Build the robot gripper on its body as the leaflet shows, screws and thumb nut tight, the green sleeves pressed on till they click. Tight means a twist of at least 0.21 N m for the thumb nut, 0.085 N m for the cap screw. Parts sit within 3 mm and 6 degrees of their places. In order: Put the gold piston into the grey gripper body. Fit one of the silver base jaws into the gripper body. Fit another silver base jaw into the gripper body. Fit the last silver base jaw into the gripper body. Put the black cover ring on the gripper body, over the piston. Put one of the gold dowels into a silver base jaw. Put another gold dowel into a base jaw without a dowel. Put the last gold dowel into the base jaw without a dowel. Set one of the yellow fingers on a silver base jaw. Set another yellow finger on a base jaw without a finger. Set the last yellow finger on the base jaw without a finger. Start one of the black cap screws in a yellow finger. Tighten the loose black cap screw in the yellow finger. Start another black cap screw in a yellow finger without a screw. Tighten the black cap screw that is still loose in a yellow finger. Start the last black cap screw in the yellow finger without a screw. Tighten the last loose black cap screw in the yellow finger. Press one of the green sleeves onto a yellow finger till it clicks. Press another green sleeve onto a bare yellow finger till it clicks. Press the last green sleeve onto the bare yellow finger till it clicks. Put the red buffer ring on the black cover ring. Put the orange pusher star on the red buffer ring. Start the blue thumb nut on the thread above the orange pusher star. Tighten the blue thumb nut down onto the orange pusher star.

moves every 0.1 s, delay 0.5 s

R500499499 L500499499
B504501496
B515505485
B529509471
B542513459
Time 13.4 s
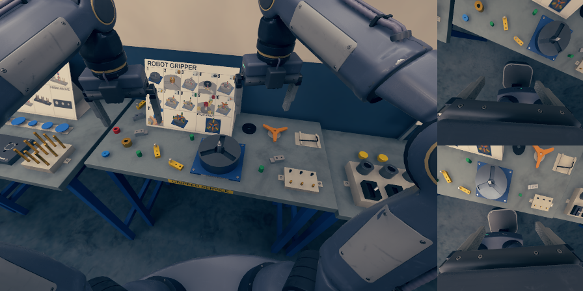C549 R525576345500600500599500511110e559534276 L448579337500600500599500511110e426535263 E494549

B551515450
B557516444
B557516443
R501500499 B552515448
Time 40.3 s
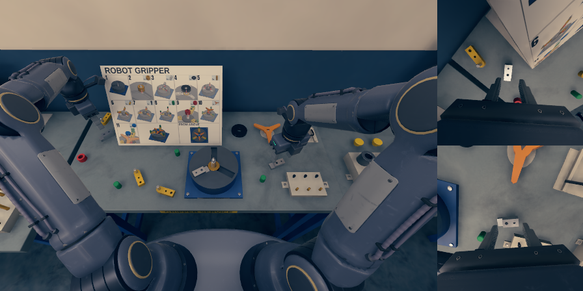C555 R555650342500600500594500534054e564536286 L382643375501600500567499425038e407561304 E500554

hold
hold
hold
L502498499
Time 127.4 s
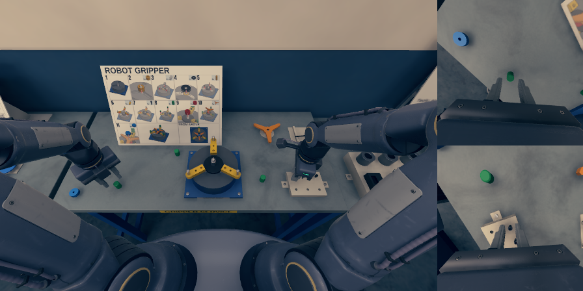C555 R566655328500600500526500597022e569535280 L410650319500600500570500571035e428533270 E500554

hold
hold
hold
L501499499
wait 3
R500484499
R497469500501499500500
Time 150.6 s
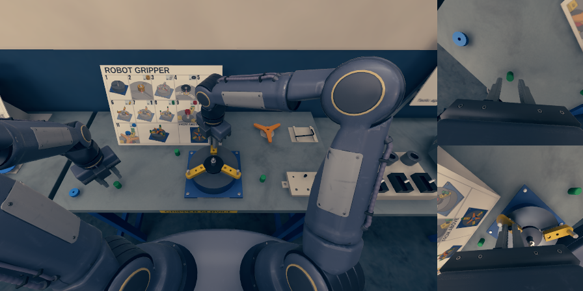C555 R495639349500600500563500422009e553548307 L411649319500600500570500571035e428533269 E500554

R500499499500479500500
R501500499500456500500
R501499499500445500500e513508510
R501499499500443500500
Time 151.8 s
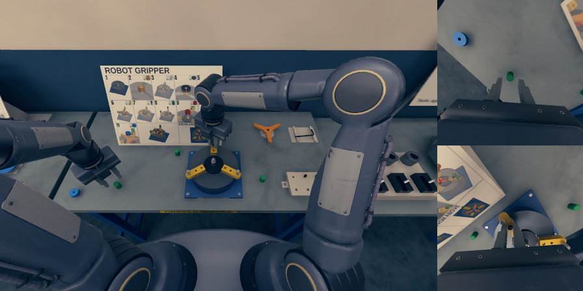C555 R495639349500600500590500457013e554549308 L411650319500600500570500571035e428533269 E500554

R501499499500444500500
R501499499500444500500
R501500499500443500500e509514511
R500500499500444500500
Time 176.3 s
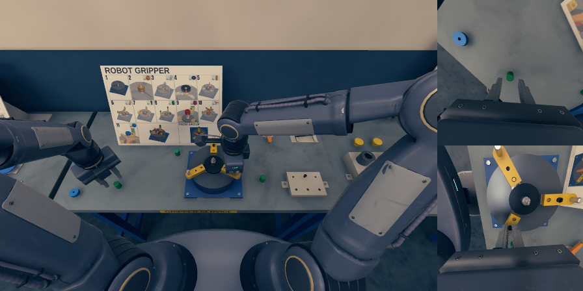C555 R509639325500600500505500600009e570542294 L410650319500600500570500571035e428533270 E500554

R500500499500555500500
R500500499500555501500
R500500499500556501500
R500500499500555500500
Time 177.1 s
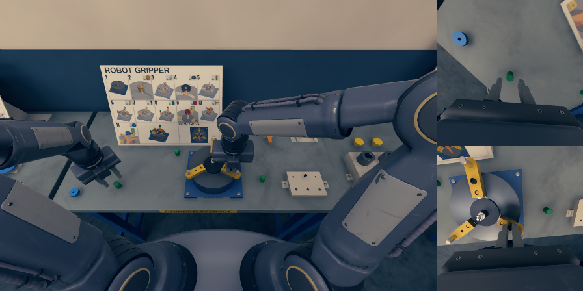C555 R509639324500600500599500489009e563537288 L410649319500600500570500571035e428533269 E500554

R501500499500556500500e493497496
R501500499500552500510
R501500499500533500504
R501500499500509500500
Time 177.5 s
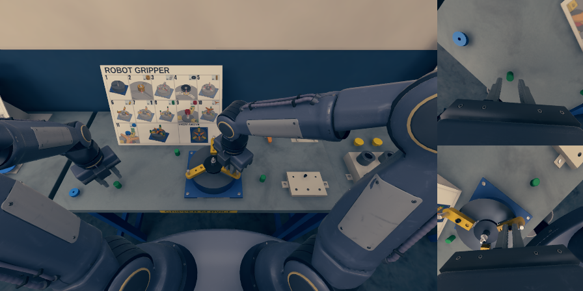C555 R509639325500600500561500421009e559535285 L410649319500600500570500571035e428533269 E500554

R501500499500479500500
R501499499500456500500
R500499499500445500500
R500499499500443500500
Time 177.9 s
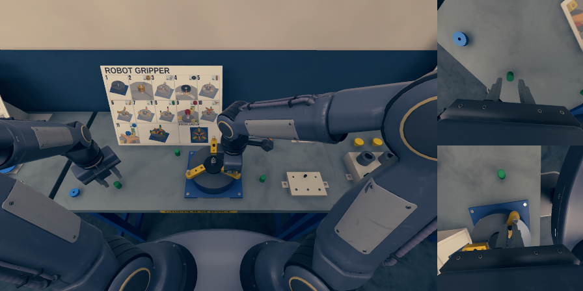C555 R509639325500600500489500401009e556534282 L411650319500600500570500571035e428533270 E500554

R501499499501444500500
R501499499501444500500
R500499499500443500500
R500500499500443499500
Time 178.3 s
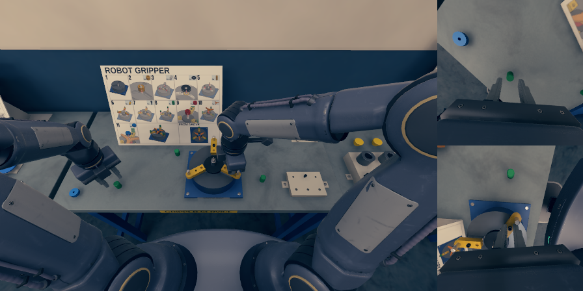C555 R509639324500600500527500404013e557534283 L411650319500600500570500571035e428533270 E500554

R501500499500443500500
R501499499500444500500e511506509
R501499499500444500500
R500500499500444500500
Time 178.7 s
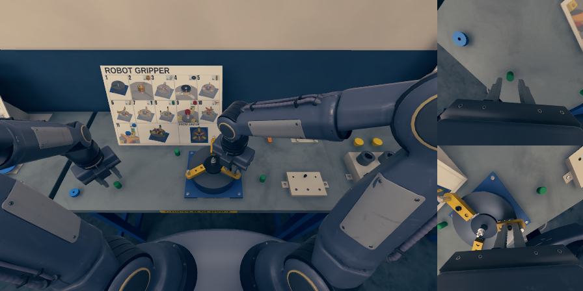C555 R509639324500600501589500454013e560535285 L410650319500600500570500571035e428533270 E500554

R500500499500444499500
R500500499500443499500
R501499499500443500500
R501499499500443500500
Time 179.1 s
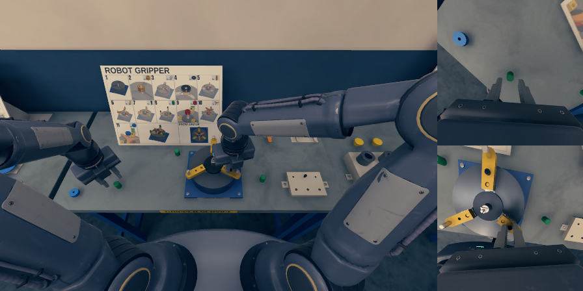C555 R509639324500600500593500536013e564537288 L410650319500600500570500571035e428533270 E500554

R501500499500444500500
R500500499500444500500e510510512
R500500499500444500500
R500500499500444500500
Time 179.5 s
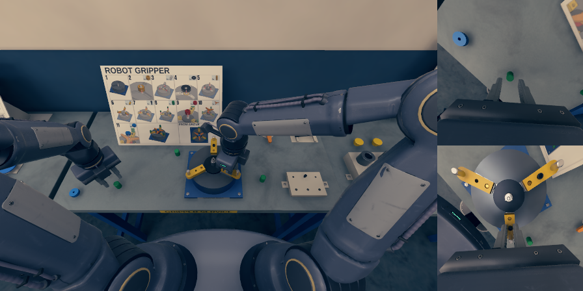C555 R509639324500600500537500593013e567540292 L411650319500600500570500571035e428533269 E500554

R501499499500443500500
R501499499500443500500
R500500499500444500500
R500500499500443500500e511515514
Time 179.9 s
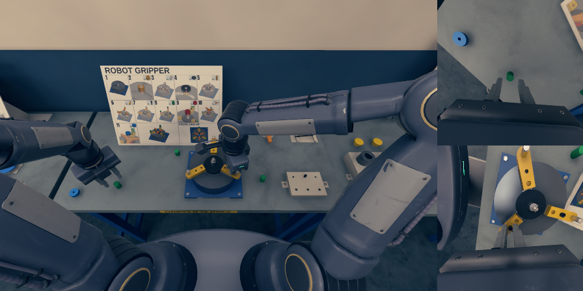C555 R509639324500600500457500590013e572543296 L410650319500600500570500571035e428533269 E500554

R501500499500444500500
R501500500500444500500
R500500499500444500500
R500500499500449500500
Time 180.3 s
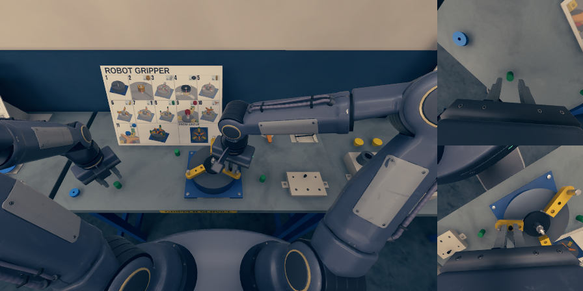C555 R509639324500600500404500529013e576547300 L410650319500600500570500571035e428533270 E500554

R500500499500467500500
R500499499500488500500
hold
R501500499500500500487
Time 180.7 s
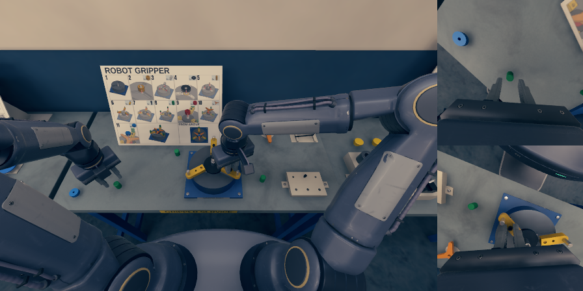C555 R509639324500600500414500449013e580554306 L410650319500600500570500571035e428533269 E500554

hold
hold
hold
hold
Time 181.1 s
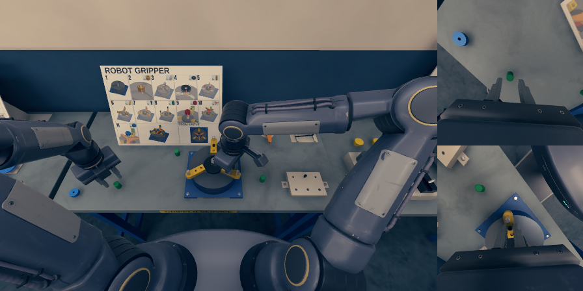C555 R509639324500600500441500419013e582558309 L410650319500600500570500571035e428533269 E500554

hold
hold
hold
R500499499500523500500
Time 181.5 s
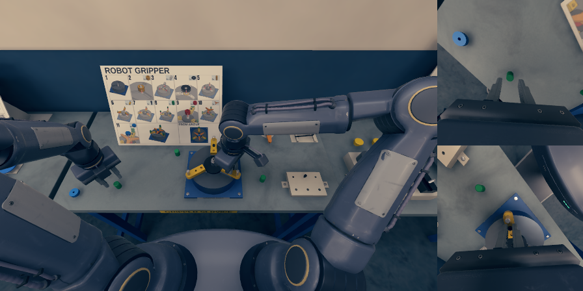C555 R509639324500600500441500419009e582558309 L410650319500600500570500571035e428533269 E500554

R500499499501546500500e494488490
R500499499501556500500
R500499499500557501500
R500499499500555501500
R500499499501556500500
R501499499501556500500
R501499499500555500500
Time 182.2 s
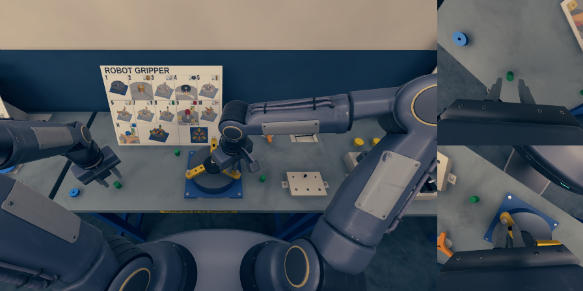C555 R509639324501600500412501452009e580555307 L410650319500600500570500571035e428533269 E500554

R501499499500557500500
R500499499500557500500
R500499499500555500500
R500499499500557500500e493493493
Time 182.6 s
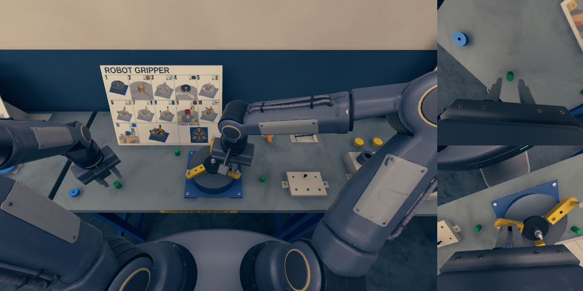C555 R509639324500600500405500531009e576548301 L410649319500600500570500571035e428533269 E500554

R501499499500556500500
R501499499500556500500
R501499499501556500500
R500499499501557500500
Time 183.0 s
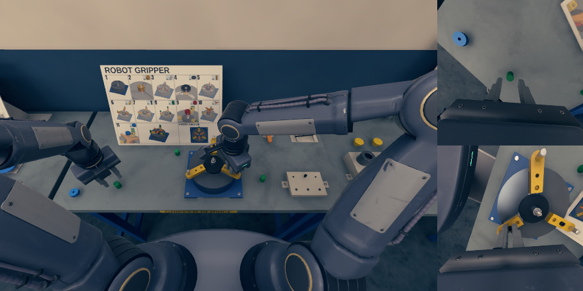C555 R509639324500600500459500591009e572544296 L410649319500600500570500571035e428533269 E500554

R500499499500557500500
R500499499500556501500
R501499499500557501500
R501499499500555500500
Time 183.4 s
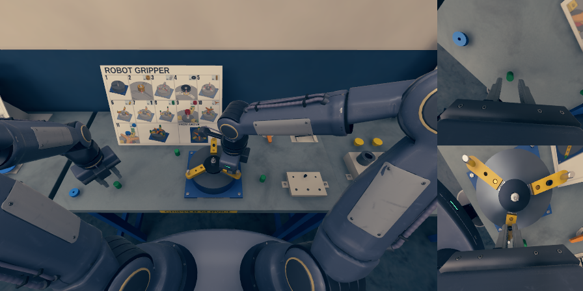C555 R509639324500600500539500592009e568541293 L410650319500600500570500571035e428533269 E500554

R500499499500556500500
R500499499500556500500
R501499499500557500500
R501499499500556500500
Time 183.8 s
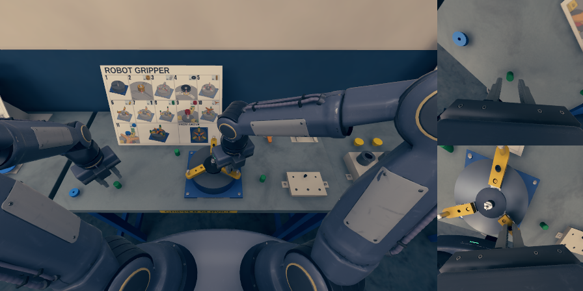C555 R509639324500600500595500533009e564538289 L410650319500600500570500571035e428533269 E500554

R500499499501557500500e494497495
R500499499501555500500
R501499499500556500500
R501499499500552500510
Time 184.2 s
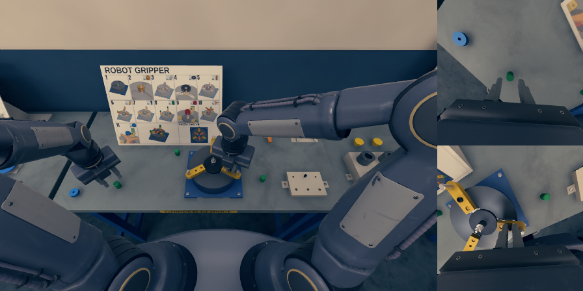C555 R509639325500600500588500453009e560536286 L410650319500600500570500571035e428533269 E500554

R500499499500533500504
R500499499500509500500
R501499499500479500500
R501499499500456500500
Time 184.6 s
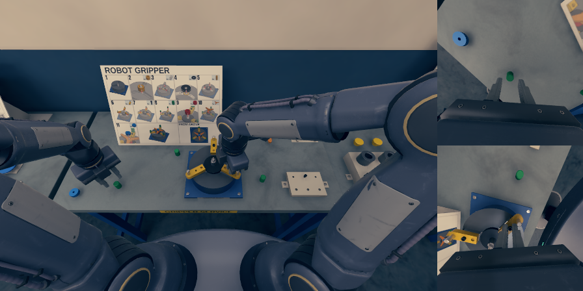C555 R509639325500600500525500403009e557534284 L410650319500600500570500571035e428533269 E500554

R501499499500446500500
R501499499500444500500
R501500499500443500500
R500500499500444500500
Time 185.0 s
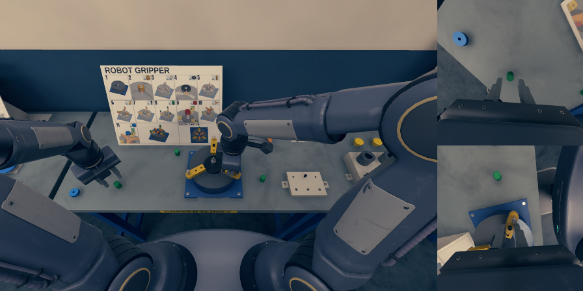C555 R509639325500600500491500400016e555534282 L411650319500600500570500571035e428533269 E500554

R500500499500443500500
R501499499500443500500
R501499499500444500500
R501500499500444500500
